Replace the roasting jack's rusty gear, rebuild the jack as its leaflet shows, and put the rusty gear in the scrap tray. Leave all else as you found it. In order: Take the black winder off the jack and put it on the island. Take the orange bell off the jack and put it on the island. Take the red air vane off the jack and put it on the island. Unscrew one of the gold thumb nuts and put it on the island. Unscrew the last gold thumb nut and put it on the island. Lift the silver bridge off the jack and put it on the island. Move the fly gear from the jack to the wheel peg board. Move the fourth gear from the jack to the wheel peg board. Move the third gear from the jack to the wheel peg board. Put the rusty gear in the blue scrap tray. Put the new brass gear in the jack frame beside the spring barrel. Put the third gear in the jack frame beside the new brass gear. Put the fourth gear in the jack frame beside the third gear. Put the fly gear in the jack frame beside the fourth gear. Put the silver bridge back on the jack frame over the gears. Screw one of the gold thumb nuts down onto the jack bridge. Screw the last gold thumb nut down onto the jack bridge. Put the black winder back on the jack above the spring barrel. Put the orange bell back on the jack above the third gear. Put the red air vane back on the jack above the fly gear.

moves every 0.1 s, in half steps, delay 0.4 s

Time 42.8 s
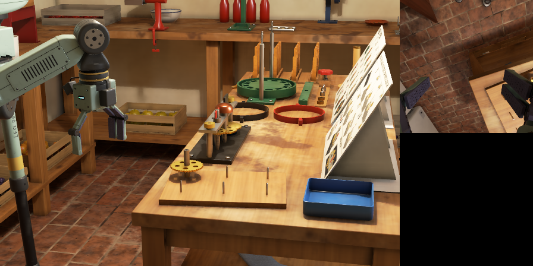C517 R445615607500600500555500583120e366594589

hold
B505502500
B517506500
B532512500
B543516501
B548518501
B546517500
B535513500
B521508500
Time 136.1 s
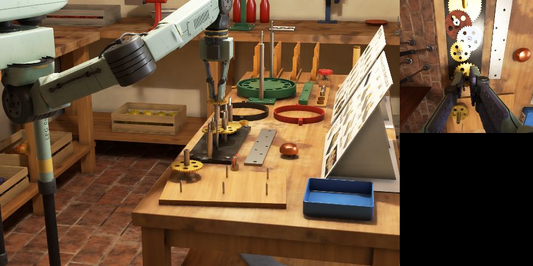C517 R513604696500600500597500477012e462570626

R502512386
R503522390e452514445
R503528390e446506449
R501532394e451512453
R501536394
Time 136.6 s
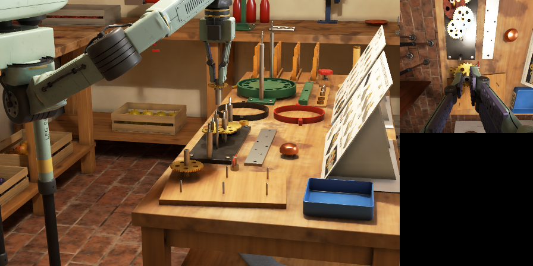C517 R513592675500600500597500477012e453566617

R503542394
R503544400e454508467
R501550402e454504471
R499552400
R500554416
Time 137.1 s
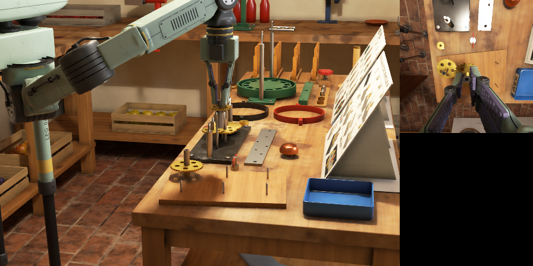C517 R514600646500600500597500477012e441571603

R502552438
R502536466
R501516486
hold
hold
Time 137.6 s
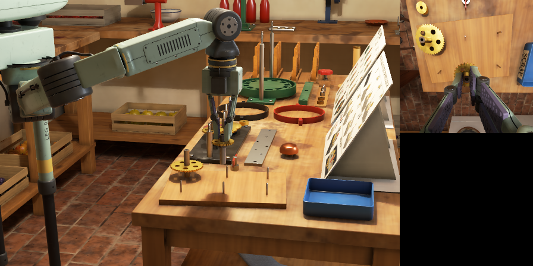C517 R514614619500600501597500477012e431577595

R498508502
R498518502
R500520500
R500516500
R500510500
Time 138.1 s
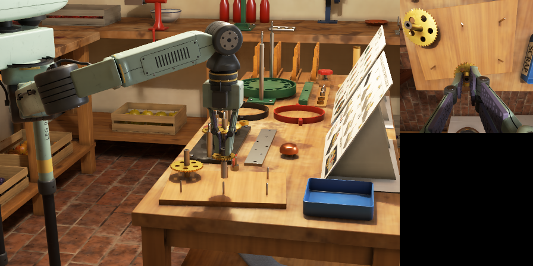C517 R515618615500600500597500477012e430580594

hold
hold
hold
R500512500
R500526500
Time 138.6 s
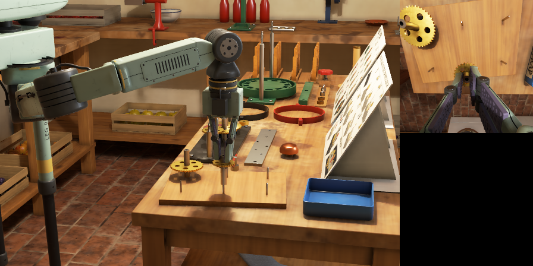C517 R514623615500600500597500477012e429582593

R500530500
R498524502
R498512502
hold
hold
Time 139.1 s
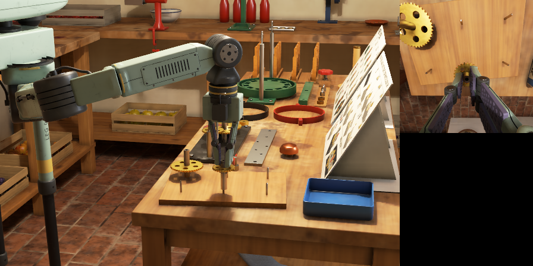C517 R514627615500600500597500477012e429583592

R500504500500500500516
hold
hold
hold
hold
hold
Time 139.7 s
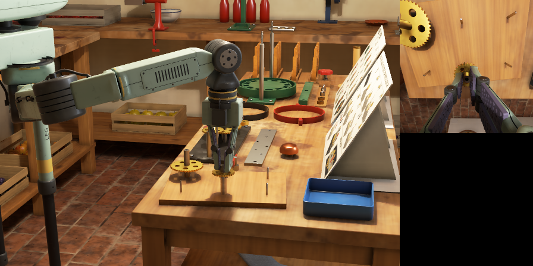C517 R514629615500600500597500477013e429584592

R500486500
R500460500
R501440516
R499436540
R496440564
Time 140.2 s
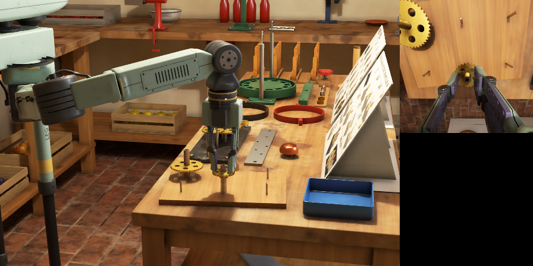C517 R514629615500600500597500477029e428585592

R495440580
R496444590
R496448594
R494454597
R495458601
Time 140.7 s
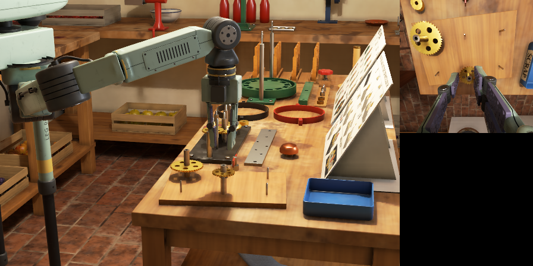C517 R514615623500600500597500477028e431577595

R497462600
R497468600
R495472603
R495476607
R495486605
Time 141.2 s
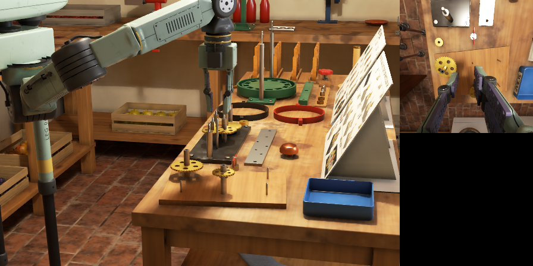C517 R512601649500600499597499477028e439568604

R495496607
R495510607
R495526603e549514549
R496548590e553538537
R497572572e544542525
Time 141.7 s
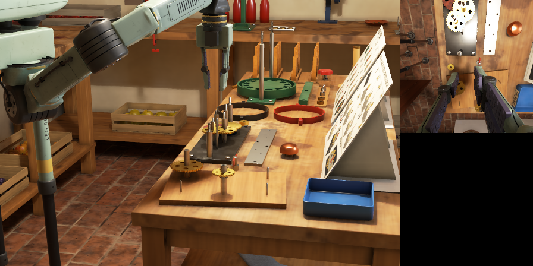C517 R511595677500600499597500477029e449561617

R498588552
R498594530
R499590512
R500582502
R500564500
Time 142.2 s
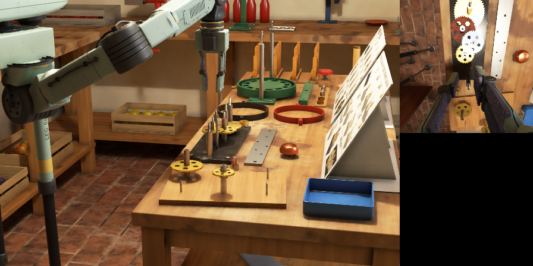C517 R510604702500600499597500477029e461565629

R500548500
R500530500
hold
hold
hold
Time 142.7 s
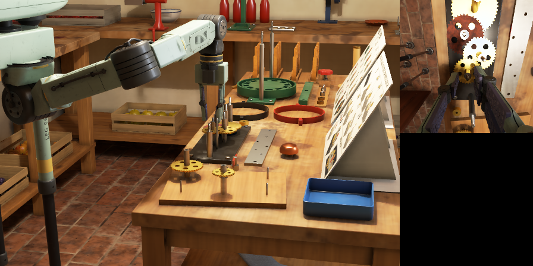C517 R510627706500600500597500477028e465575628

R502500500
R502502498500500500472
R502502498
hold
hold
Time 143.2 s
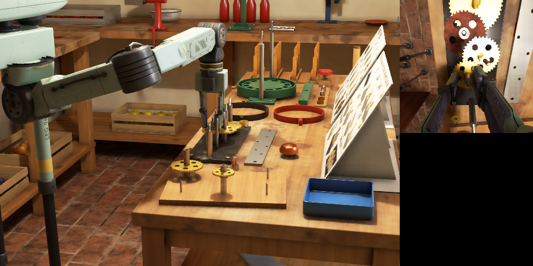C517 R510631706500600500597500477028e466576627

hold
hold
hold
hold
R500494500
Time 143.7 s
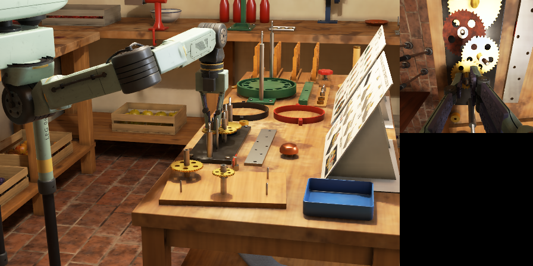C517 R510631706500600500597500477013e466577627

R500470500
R500442500
R500422500
R500414502
R500412500
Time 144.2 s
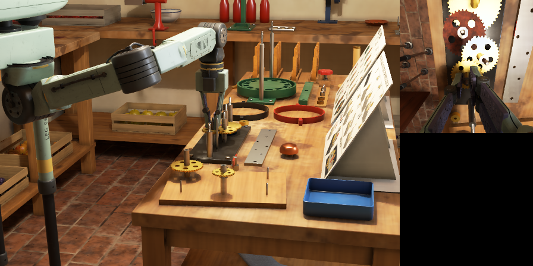C517 R510630706500600500597500477013e466576627

R504414494
R514422469
R526434440
R539460417
R544484409
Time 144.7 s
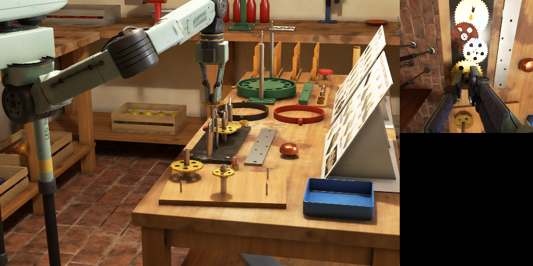C517 R510609706500600500597500477013e464568630

R544502407
R544512405
R544518405
R544522407500500500500
R542528411
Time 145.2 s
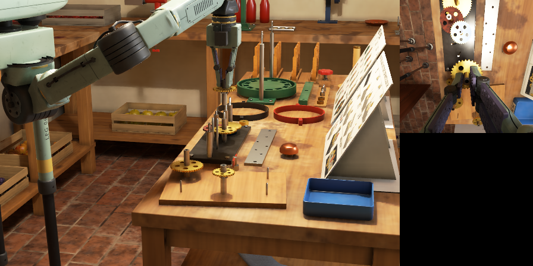C517 R519597687500600500597500477013e459564627

R544534409
R542538411
R540542413
R539548417
R535552425
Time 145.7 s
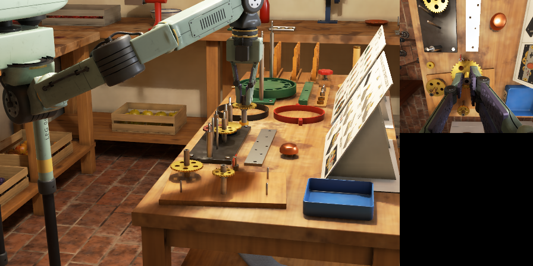C517 R530603662499600501597501477013e457570619

R526552446
R516546469
R507526485
hold
R500498500
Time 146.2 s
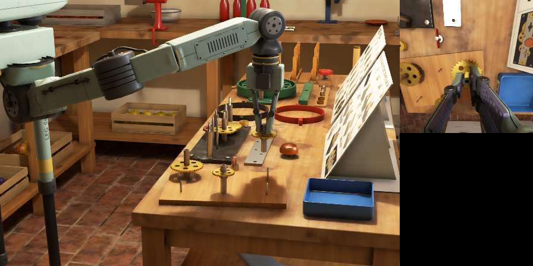C517 R541616640499600501597501477013e457577615

hold
R500500502
R500508502
R500516502
R500520500
R500516500
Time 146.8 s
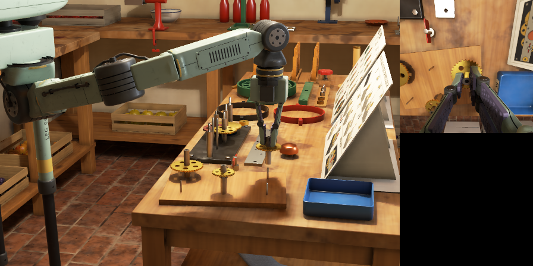C517 R542621637500600500597500477013e457580614

R498508502
hold
R500498500
hold
R500502500
